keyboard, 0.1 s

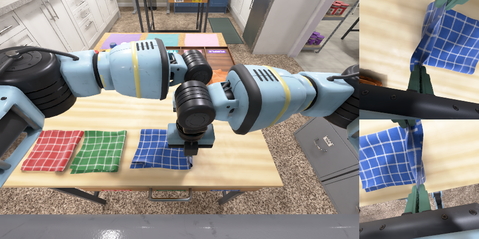R 27 410 187, 0 100 0, 100 0 0, 3. L 36 414 310, 0 100 0, -100 0 0, 2. Base. Head 0 53. Camera 1269, 0 80 61, 100 0 0

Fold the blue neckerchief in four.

R> a14 r2 x3 L> a14 r2 x2
